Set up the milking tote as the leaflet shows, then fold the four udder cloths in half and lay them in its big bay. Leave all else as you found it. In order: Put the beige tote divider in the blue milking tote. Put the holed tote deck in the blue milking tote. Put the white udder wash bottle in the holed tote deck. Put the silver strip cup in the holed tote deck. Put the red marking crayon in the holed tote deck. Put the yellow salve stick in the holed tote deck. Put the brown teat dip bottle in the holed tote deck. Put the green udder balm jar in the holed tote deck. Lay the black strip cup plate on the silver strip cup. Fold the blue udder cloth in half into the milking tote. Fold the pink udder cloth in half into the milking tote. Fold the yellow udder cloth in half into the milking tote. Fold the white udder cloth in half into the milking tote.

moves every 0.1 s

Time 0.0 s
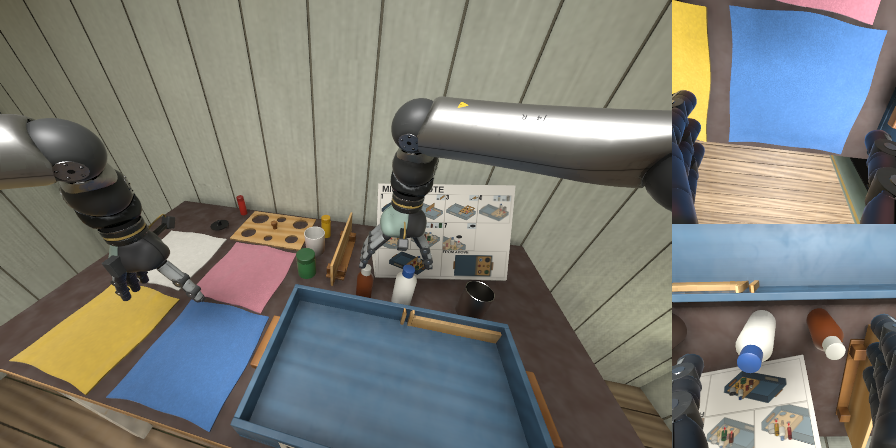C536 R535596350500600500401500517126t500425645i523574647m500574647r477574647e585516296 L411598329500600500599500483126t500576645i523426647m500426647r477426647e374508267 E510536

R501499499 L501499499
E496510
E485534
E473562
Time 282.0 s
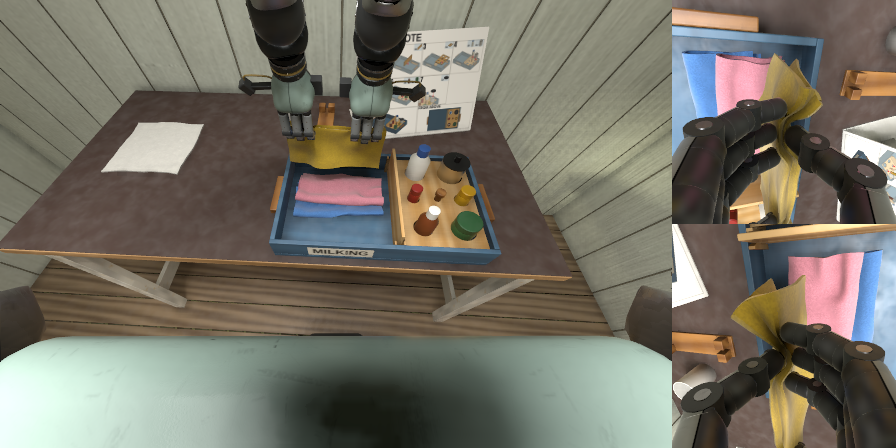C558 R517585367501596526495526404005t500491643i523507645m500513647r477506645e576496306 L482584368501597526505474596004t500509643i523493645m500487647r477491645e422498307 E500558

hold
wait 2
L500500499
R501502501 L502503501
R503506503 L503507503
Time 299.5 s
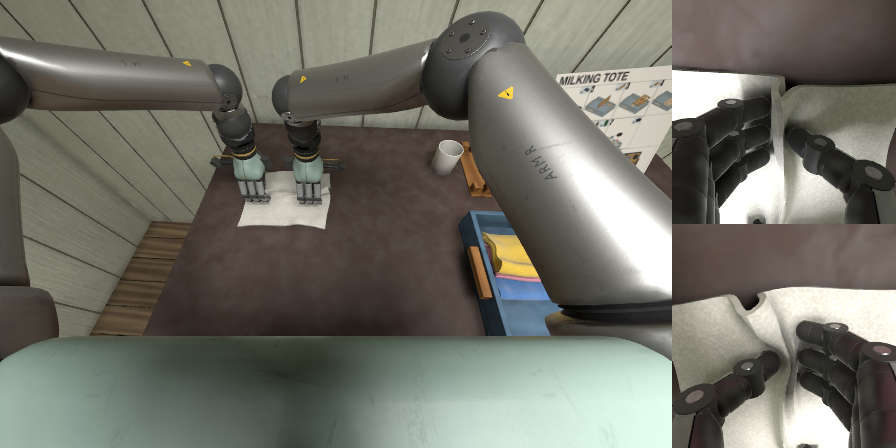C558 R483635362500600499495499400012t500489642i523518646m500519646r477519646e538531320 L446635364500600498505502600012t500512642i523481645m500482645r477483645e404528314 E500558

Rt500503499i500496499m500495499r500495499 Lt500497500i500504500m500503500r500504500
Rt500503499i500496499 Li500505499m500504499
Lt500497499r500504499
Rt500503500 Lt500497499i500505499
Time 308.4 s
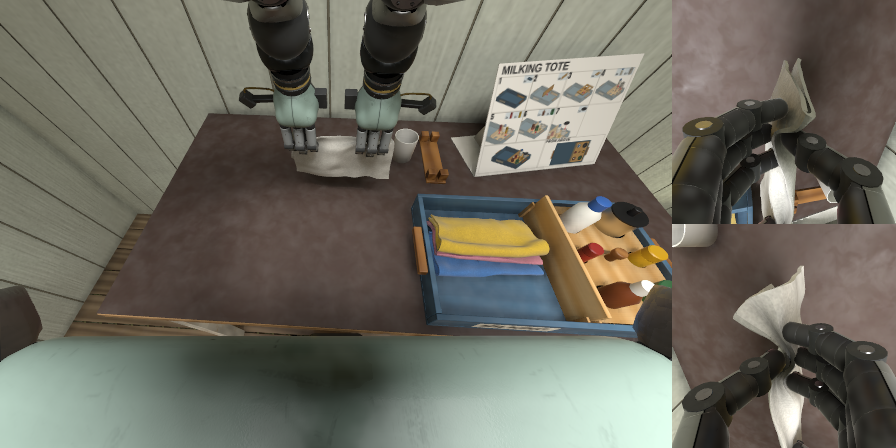C558 R520584356502597526494526404005t500492643i523508645m500515647r477508645e582495304 L485584358501597526506474596004t500507643i523494644m500485647r477493645e420497306 E500558

B472439500
R501499499 B470436500
B470435501
B470434501
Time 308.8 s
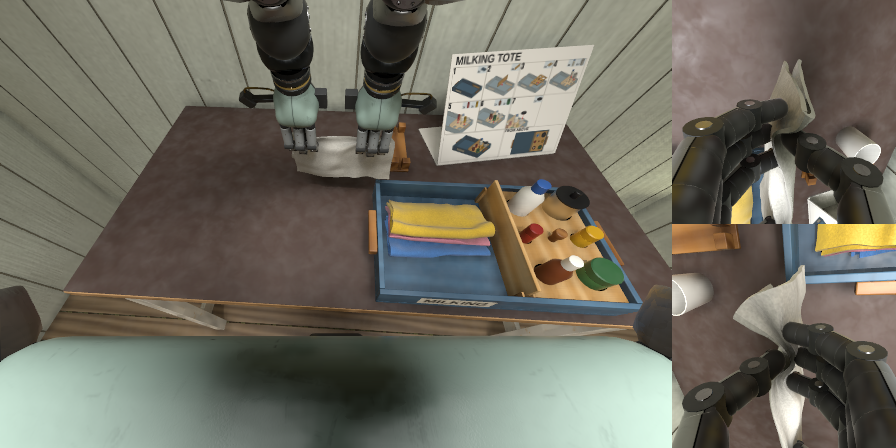C558 R520584356501597526494526404005t500492643i523508645m500515647r477508645e582495304 L484584358501597526506474596004t500507643i523494644m500485647r477493645e420497306 E500558

B472437501
B471437500
B472440500
B474443501
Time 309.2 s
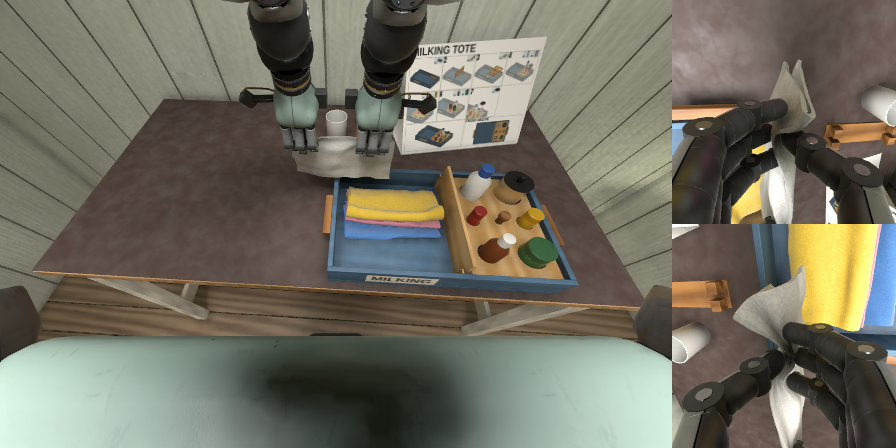C558 R519584357501597526494526404005t500492643i523508645m500515647r477508645e581495304 L484584358501597526506474596004t500507643i523494644m500485647r477493645e419497306 E500558

B475445501
B477450501
B480456500
B483462500
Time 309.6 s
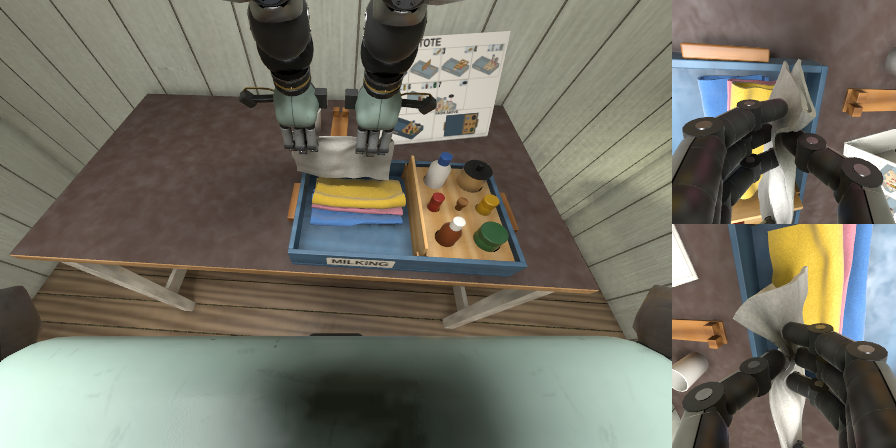C558 R519584357501597526494526404005t500492643i523508645m500515647r477508645e581495304 L484584359500597526506474596004t500507643i523494644m500485647r477493645e419497307 E500558

B485467500
B488474501
B491481500
B495488500
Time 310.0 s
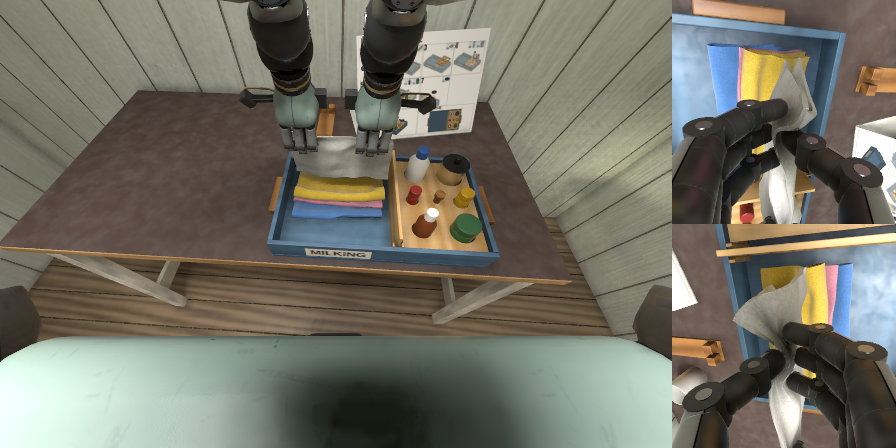C558 R519584357501597526494526404005t500492643i523508645m500515647r477508645e581495304 L484584359501597526506474596004t500507643i523494644m500485647r477493645e419497306 E500558

hold
hold
hold
hold
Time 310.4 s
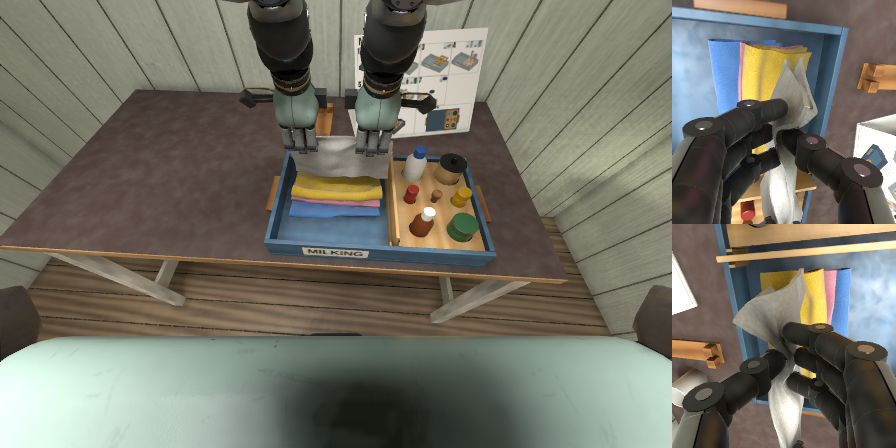C558 R520584357501597526494526404005t500492643i523508645m500515647r477508645e582495304 L484584358501597526506474596004t500507643i523494644m500485647r477493645e420497306 E500558

hold
R501499498500500500500
hold
hold
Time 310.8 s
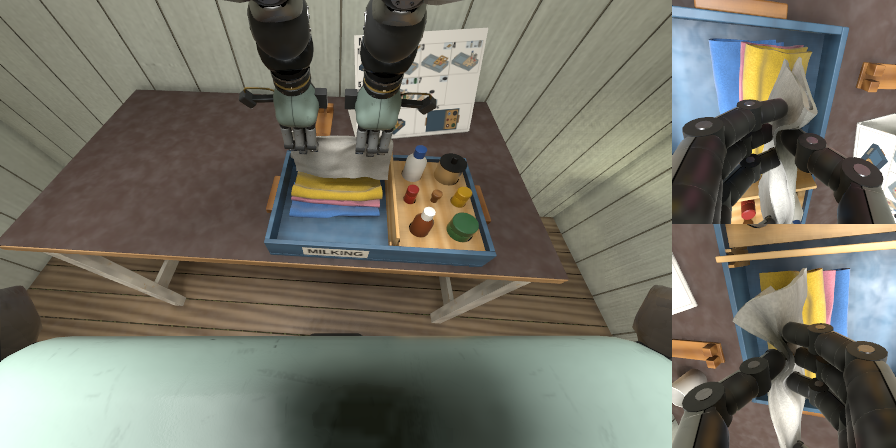C558 R519584357501597526494526404005t500492643i523508645m500515647r477508645e581495304 L484584358501597526506474596004t500507643i523494644m500485647r477493645e420497306 E500558

hold
hold
hold
hold
hold
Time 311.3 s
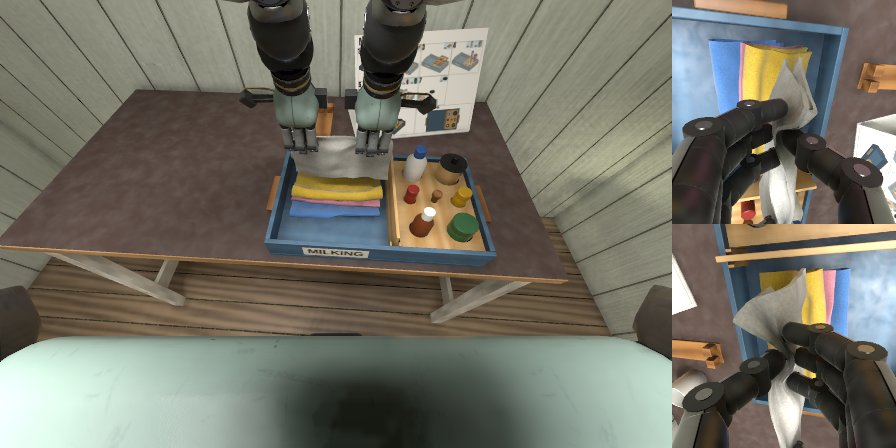C558 R519584357501597526494526404005t500492643i523508645m500515647r477508645e582495304 L484584358501597526506474596004t500507643i523494644m500485647r477493645e420497306 E500558

R500502498 L499502499
R499505498 L499506498
R498510497 L498510497
R496514496 L498513496
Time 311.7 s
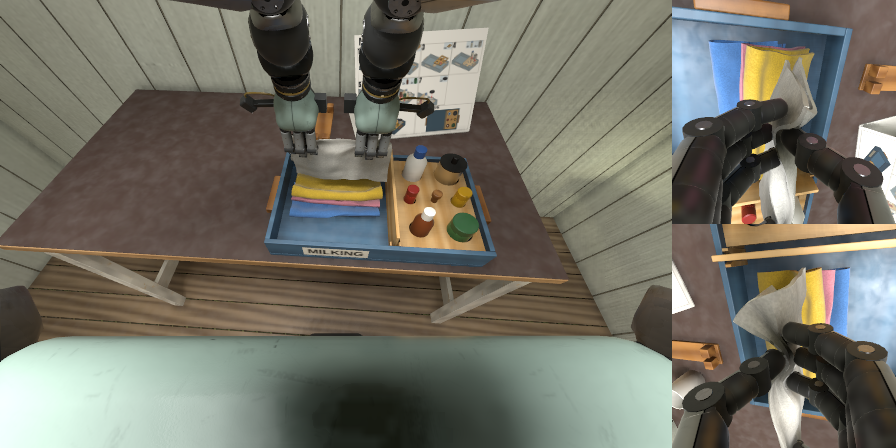C558 R519587356501597526494526404005t500492643i523508645m500515647r477508645e581496305 L484586358501597526506474596004t500507643i523494644m500485647r477493645e419498307 E500558

R496515496 L497516496500501500500
R497514495 L497516496
R497514493501501500500 L497515493
R497514491 L498514491501500499500
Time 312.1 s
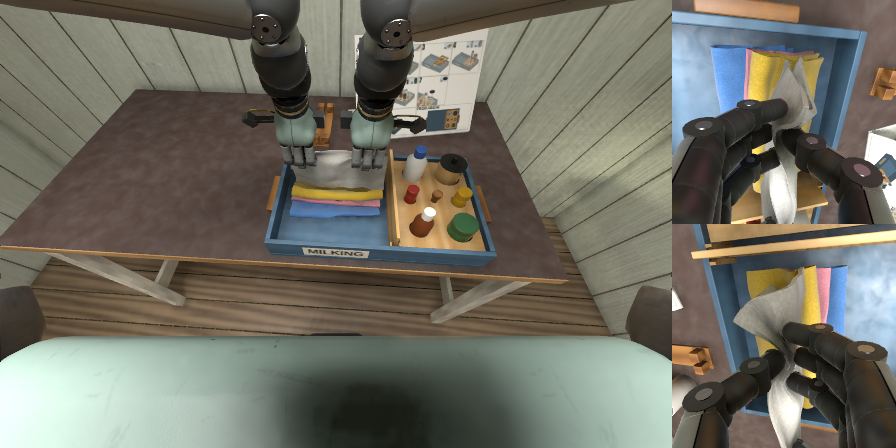C558 R518594354502597526493526404005t500492643i523508645m500515647r477508645e580499307 L483594356501597526507474596004t500507643i523494644m500485647r477493645e418502308 E500558

R498513489 L498513489
R499511488 L498511488
R499509487501500500500 L499510486
R499509486 L499510485
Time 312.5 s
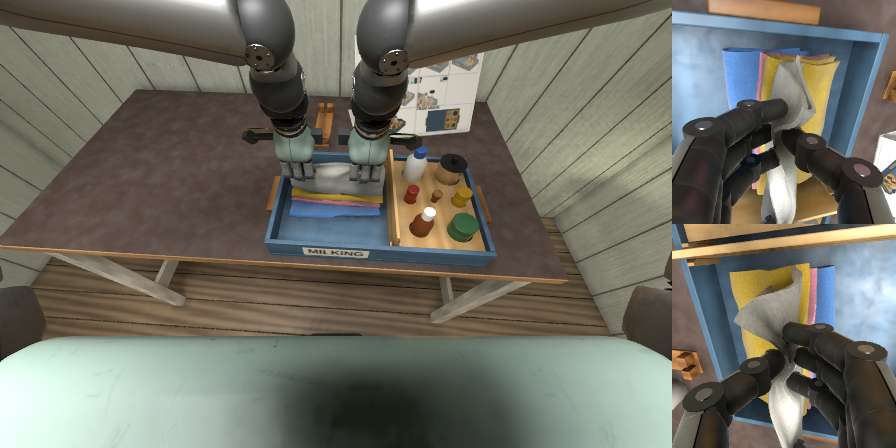C558 R517599350502596527493527404005t500492643i523508645m500515647r477508645e580501309 L482599351502596526506473596004t500507643i523494644m500485647r477493645e415504309 E500558

R499509486 L499509486501500500500
R499510485 L499509486
R500510485501500500500e498502502 L499510486e500502501
R500510485e498501501 L499510486
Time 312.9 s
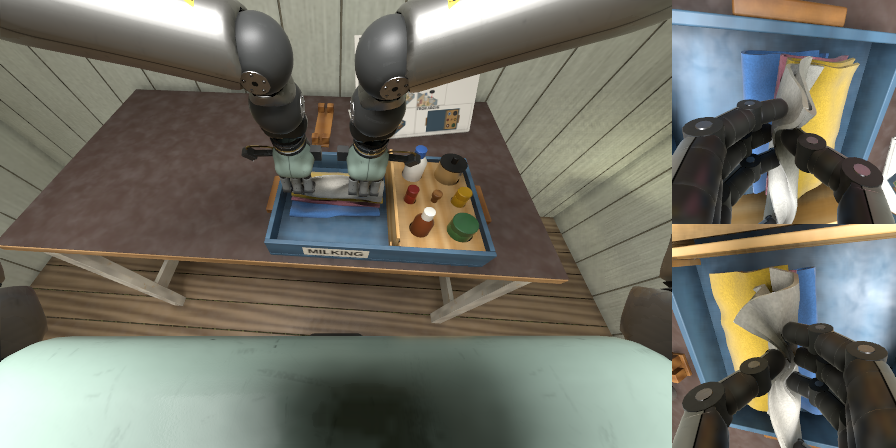C558 R517604344502596527493528404005t500492643i523508645m500515647r477508645e580503310 L482604346502596527506473596004t500507643i523494644m500485647r477493645e415506310 E500558

R500510485 L499510486
R499511485 L500510486
R499511486 L500511486
R499511487 L500511486
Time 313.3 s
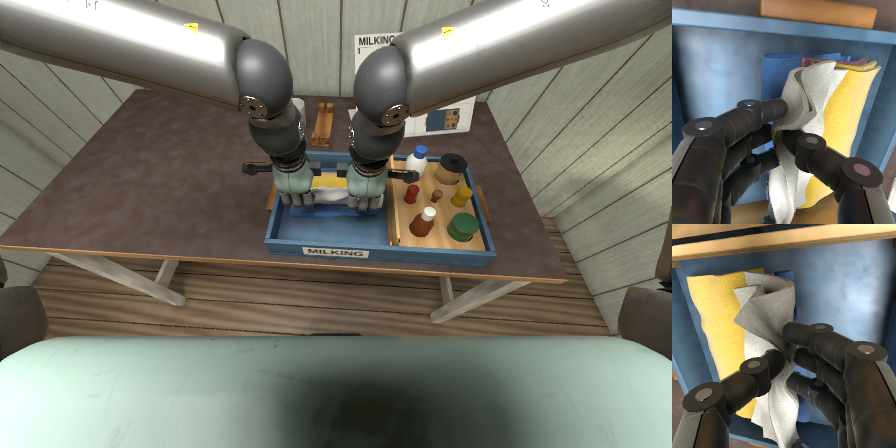C558 R516608338502596528493528404005t500492643i523508645m500515647r477508645e579504311 L481608340502596527506473596004t500507643i523494644m500485647r477493645e414507311 E500558

R500510486 L500511486
R500509486 L499510487
R499509487 L499509488
R499508489499500500500 L499508489499500500500
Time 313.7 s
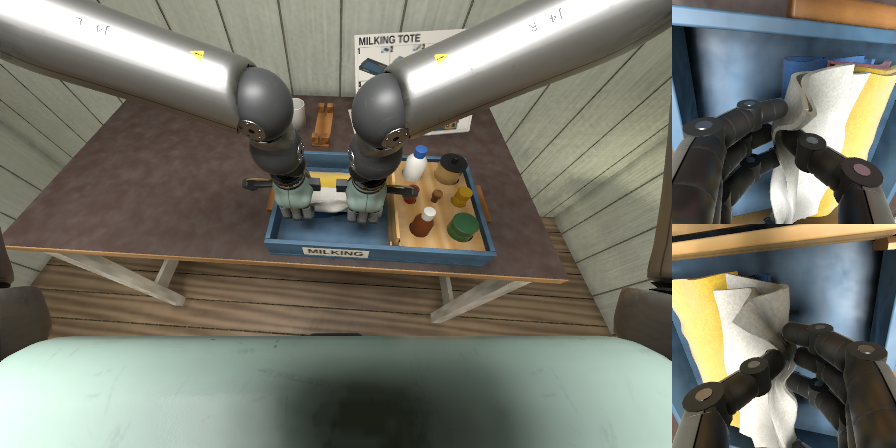C558 R516613333502596528493528404005t500492643i523508645m500515647r477508645e577506312 L481613335502596527506473596004t500507643i523494644m500485647r477493645e415509312 E500558

R499509489498500500500 L499508489
R499509489498500500500 L499509489499500500500
R500508489 L500509489499500500500
R500507490499500500500 L500508489499500500500
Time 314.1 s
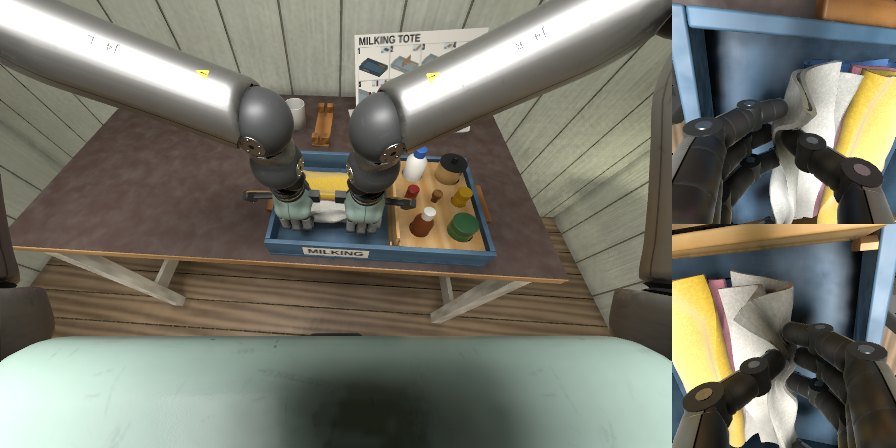C558 R515617328502597526493526404005t500492643i523508645m500515647r477508645e576508314 L481617331502597526506474596004t500507643i523494644m500485647r477493645e415512313 E500558

R500506492 L500505491499500500500
R500504494 L500503493
L500501496
R500500498 L500500498
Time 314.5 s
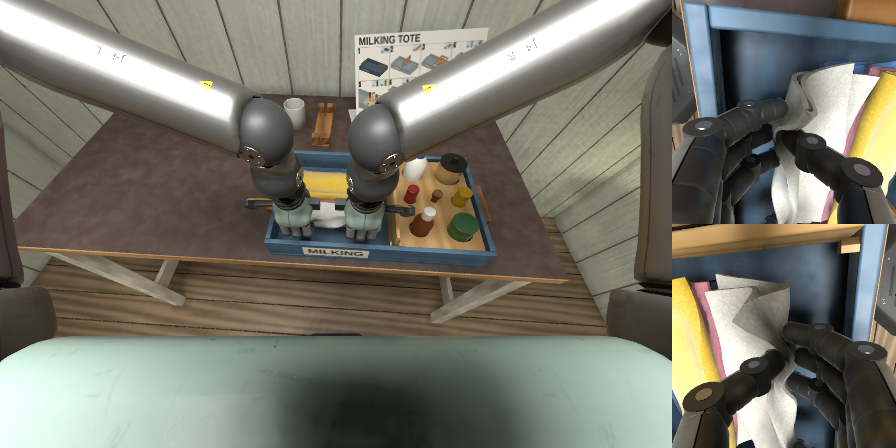C558 R515619326502597525493525403005t500492643i523508645m500515647r477508645e575510315 L480619328502597525506475597004t500507643i523494644m500485647r477493645e416513314 E500558

hold
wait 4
R499499499
hold
hold
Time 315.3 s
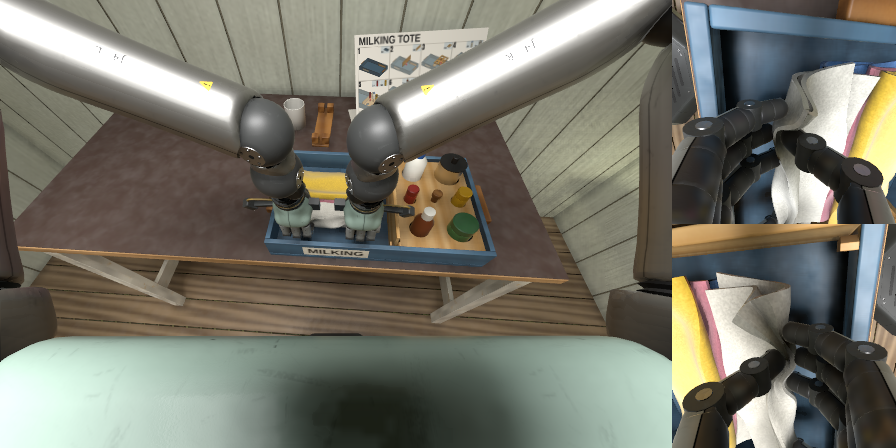C558 R515619326502597525493525403005t500492643i523508645m500515647r477508645e575510315 L480619328502597525506475597004t500507643i523494644m500485647r477493645e416513314 E500558

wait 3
R501499498t500504498i500499500m500493498r500501500 L500499498500500501500t500497499i500499501m500507498r500500501
R501499498500499500500t500498500i500503501m500496499r500503501 L499498498t500502501i500496502m500505499r500497501
R502499498t500493502i500506502m500499500r500506502 L499498498t500509502i500493502m500501500r500493502e500497499
R502499498i500505502m500498500r500504502 L500498498t500506501i500496501m500504499r500496501e500497499
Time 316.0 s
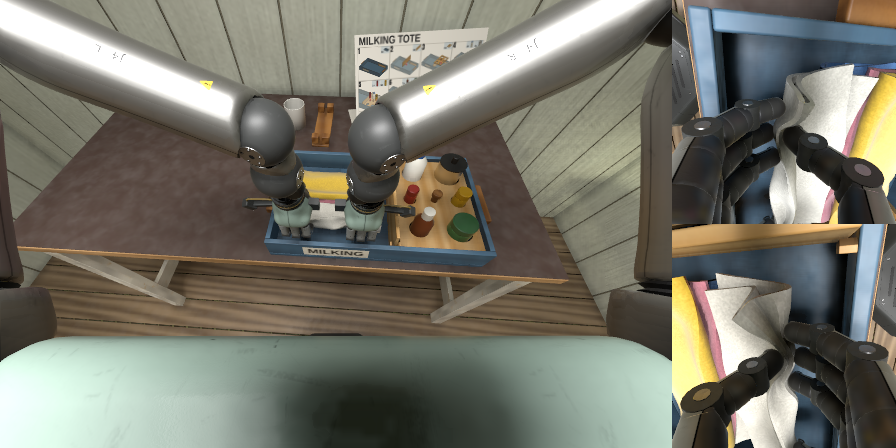C558 R515619325502597525494525403008t500490644i523510646m500515647r477510646e575510315 L480619328501597524507476597006t500509644i523490646m500485648r477491646e416512314 E500558

R501498498t500490501i500506501m500502499r500506501 L500497498t500509501i500494501m500500499r500494501e500498499
R501497498t500496501i500502500m500500499r500502500 L500497498t500504500i500499500m500502499r500499500
R500497498t500495500i500504500m500504500r500505500 L500497498t500505500i500496500m500497499r500496500
R500497498t500499500i500502500m500501500r500502500 L500496498t500501500i500499500m500499500r500499500
